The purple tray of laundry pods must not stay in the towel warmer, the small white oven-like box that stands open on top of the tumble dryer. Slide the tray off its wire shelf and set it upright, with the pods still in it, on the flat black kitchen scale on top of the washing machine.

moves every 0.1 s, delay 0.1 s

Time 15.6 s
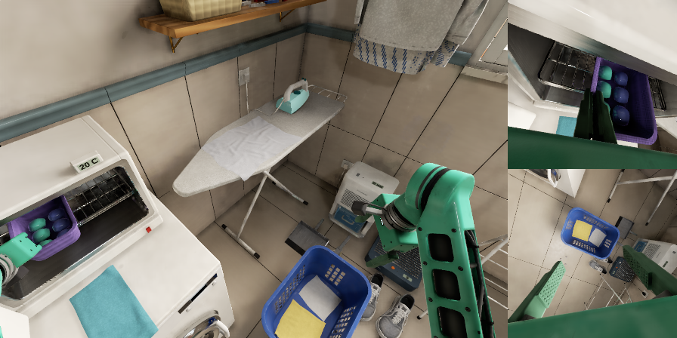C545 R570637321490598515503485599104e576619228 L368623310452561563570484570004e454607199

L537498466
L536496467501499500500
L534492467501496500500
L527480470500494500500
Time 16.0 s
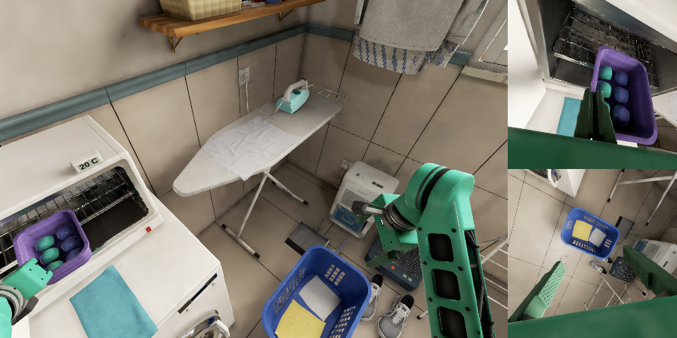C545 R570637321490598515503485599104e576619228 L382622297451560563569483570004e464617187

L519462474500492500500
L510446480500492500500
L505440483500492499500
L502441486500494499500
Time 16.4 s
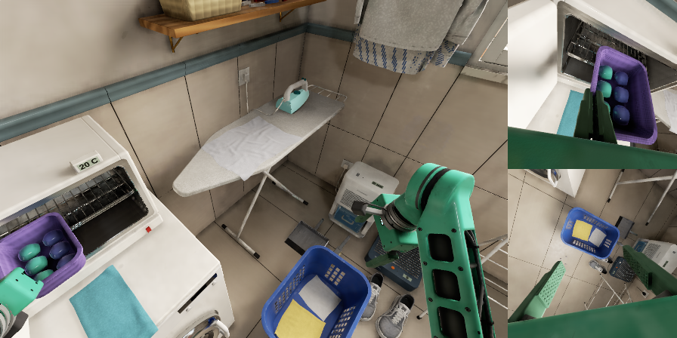C545 R570637321490598515503485599104e576619228 L389608287445561557562484577004e470618182

L502445488501495500500
L501452490501496500500
L501459492501497500500
L500469494500498500500
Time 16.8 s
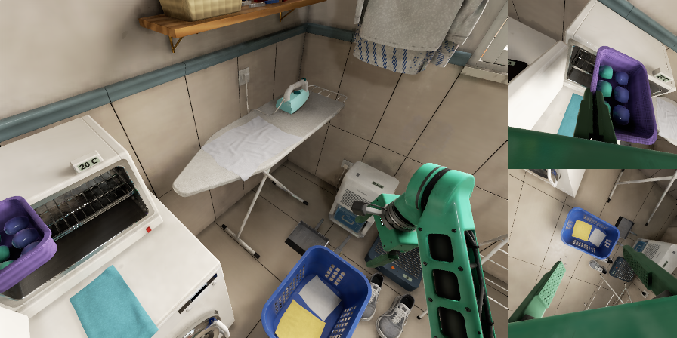C545 R570637321490598515503485599104e576619228 L390588282442561554557483580004e468610186

L500477496
L500486498501499500500
L500493499501499500500
hold
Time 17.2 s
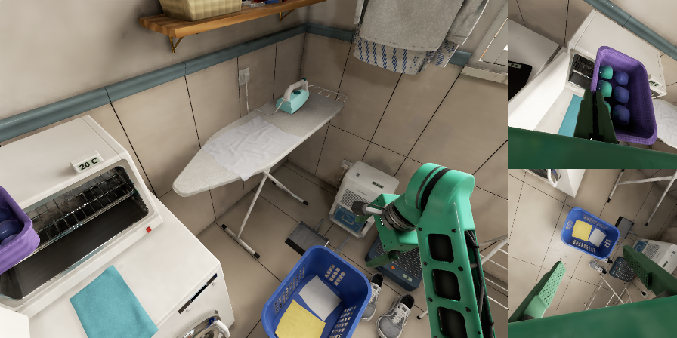C545 R570637321490598515503485599104e576619228 L390580281441561553556483581004e466606189

hold
hold
B500501501
B499508505
B497520512
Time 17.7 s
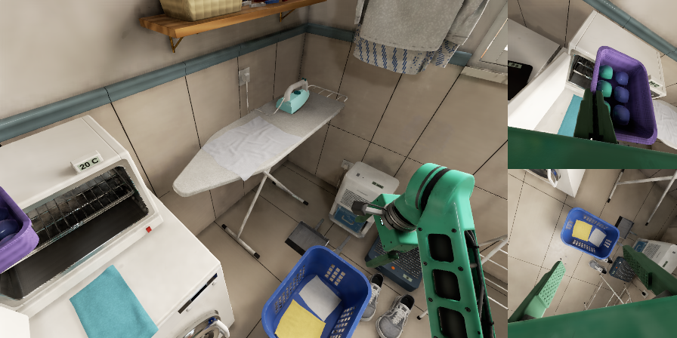C545 R570637321490598515503485599104e576619228 L390580281441561553555483582004e466606189

B494535520
B492548527
B490557532
B490561535
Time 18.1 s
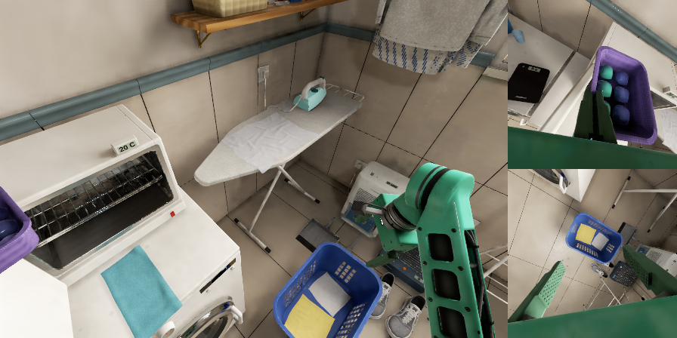C545 R570637321490598515503485599104e578619229 L390580281441561553555483582004e468606192

B490561535
B490556532
B492547527
B494535520
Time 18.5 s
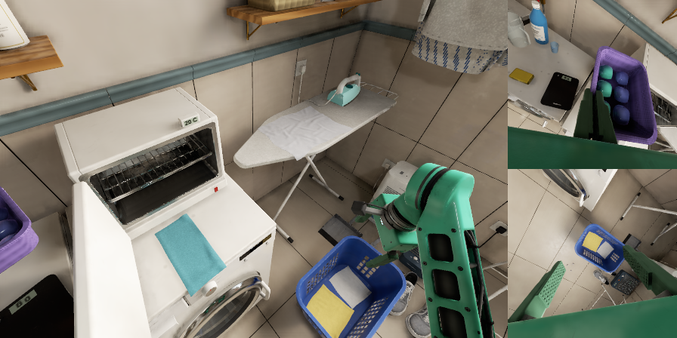C545 R569638321490598515503486599104e578619229 L390580280441561553555483582004e468606192

B497521512
hold
hold
L501500502
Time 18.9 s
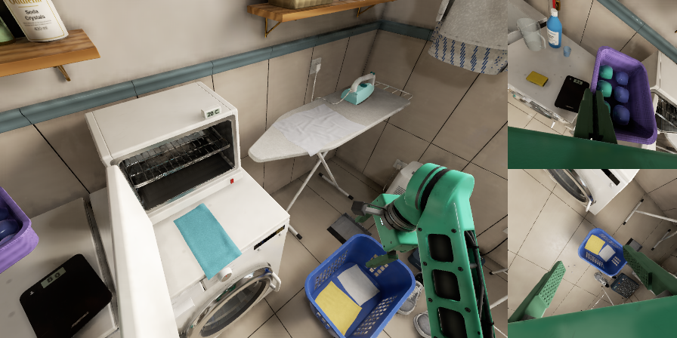C545 R570638321490598515503485599104e576619228 L390580281441561553555483582004e466606189

hold
hold
hold
hold
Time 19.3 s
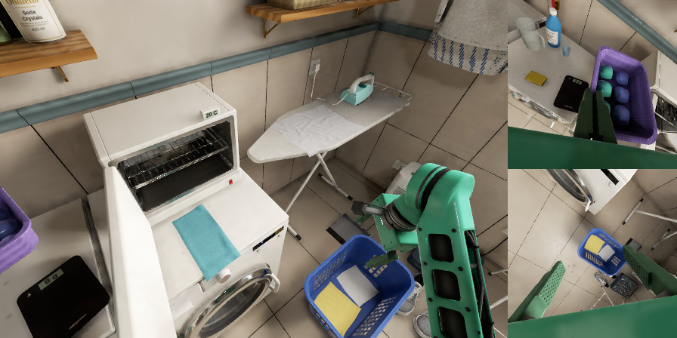C545 R570637321490598515503485599104e576619228 L390580281441561553555483582004e466606189

L496512501
L491526501
L484544502
L481550503
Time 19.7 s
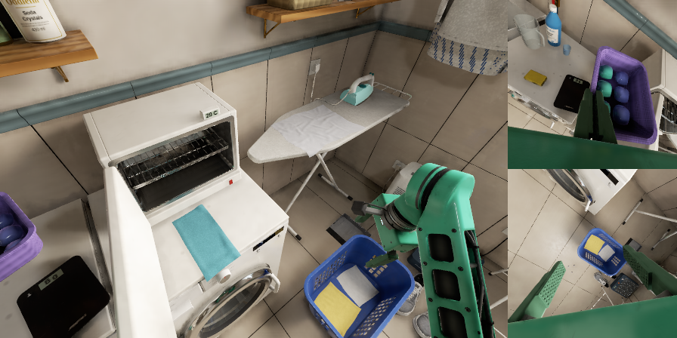C545 R570637321490598515503485599104e576619228 L388587281441561553555483582004e466608188

L478556504
L477556504
L477556504
L476556503
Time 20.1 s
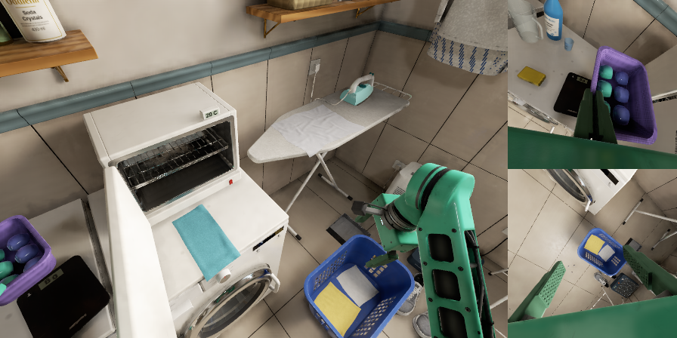C545 R570637321490598515503485599104e576619228 L379608282441561553555483582004e467615184

L476556503
L477556503
L477556504501501500500
L478556504
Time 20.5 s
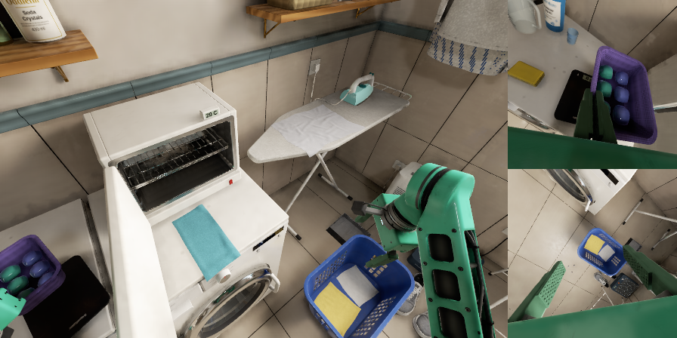C545 R570637321490598515503485599104e576619228 L370630284441561553555483582004e466620182

L478556503
L480556503
L484552503
L489547502
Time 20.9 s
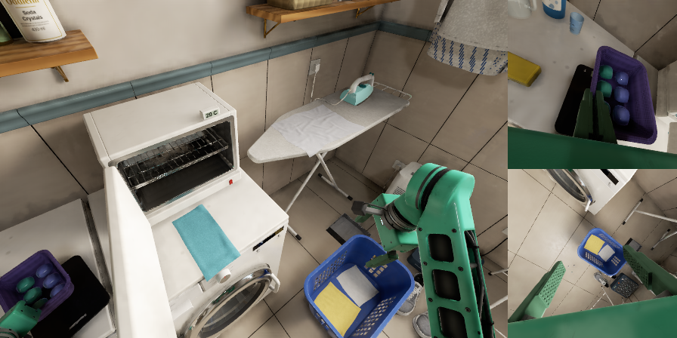C545 R570637321490598515503485599104e576619228 L362652285441561553556483581004e463623182

L493536502
L497527501
L499520501
L500517500
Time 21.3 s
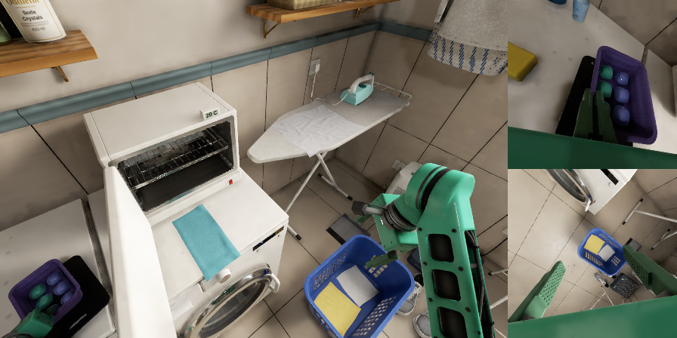C545 R570637321490598515503485599104e576619228 L359666285441561553556483581004e462625183

L500515500
L500514500500500500528
hold
hold
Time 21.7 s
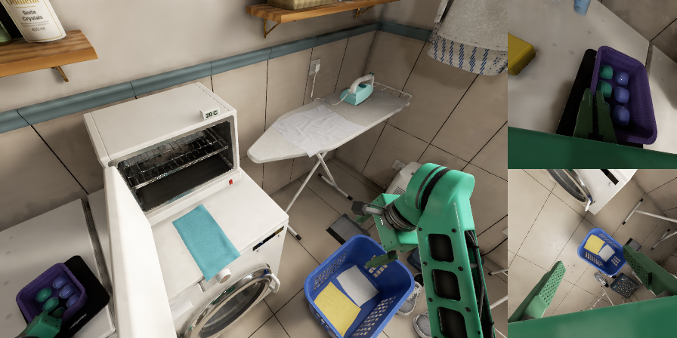C545 R570637321490598515503485599104e576619228 L359672285441561553556483581004e462625183

hold
hold
hold
hold
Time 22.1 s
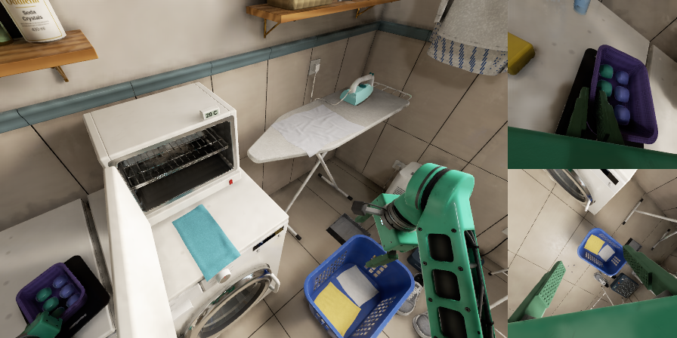C545 R570637321490598515503485599104e576619228 L360672285441561553556483581019e462625183

hold
hold
hold
L507492494
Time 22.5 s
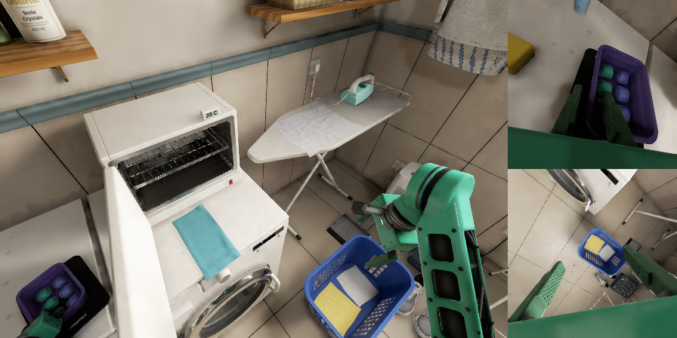C545 R570637321490598515503485599104e576619228 L360672285441561553556483581034e462625183

L513483488500500500506
L519477483
L519475483500500500540
L516463486500500500540
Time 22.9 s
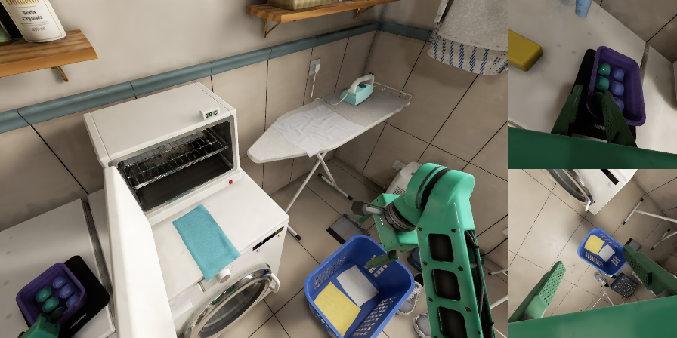C545 R570637321490598515503485599104e576619228 L365666281441561553556483581034e466627179

L512452490500500500540
L505447497500500500540
L500453501500500500540
L497463504500500500540
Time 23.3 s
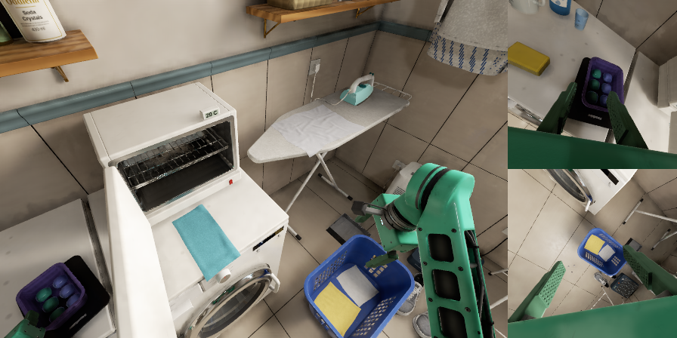C545 R570637321490598515503485599104e576619228 L369649277441560553556483581057e470627175

L497475503499500500540
L499487502499500500534
hold
L500500500
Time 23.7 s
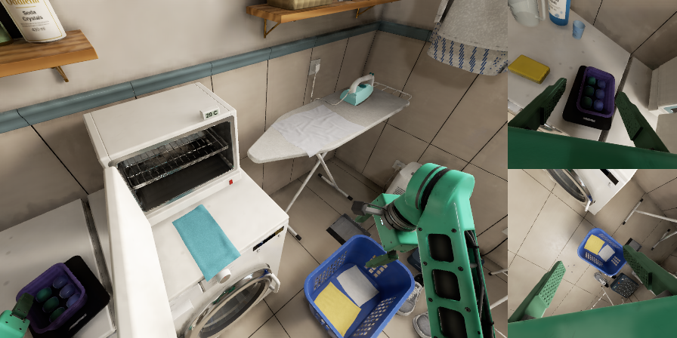C545 R570637321490598515503485599104e576619228 L368640278441561553556484581093e468624177

hold
hold
hold
hold
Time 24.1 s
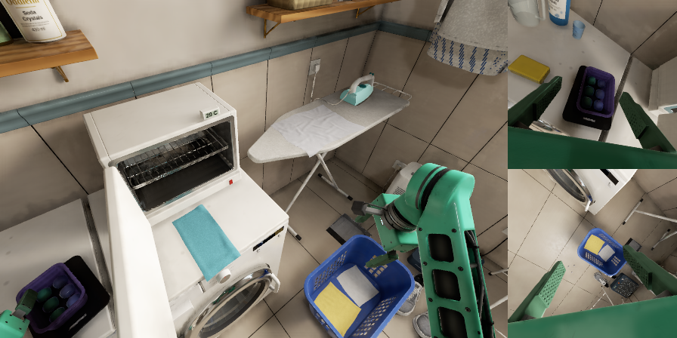C545 R570637321490598515503485599104e576619228 L368640278441561553556484581104e468624177

hold
hold
hold
hold
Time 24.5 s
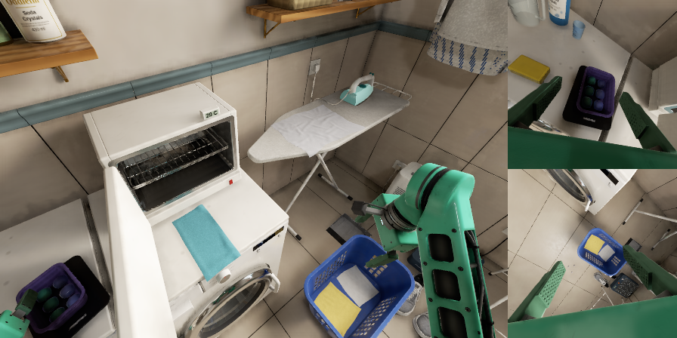C545 R570637321490598515503485599104e576619228 L368640278441561553556484581104e468624177

hold
hold
hold
hold
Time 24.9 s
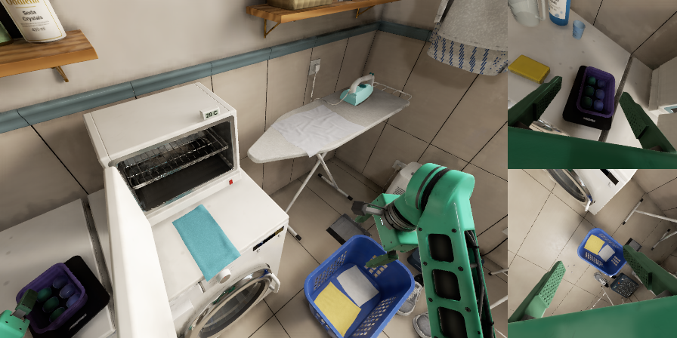C545 R570637321490598515503485599104e576619228 L368640278441561553556484581104e468624177

done
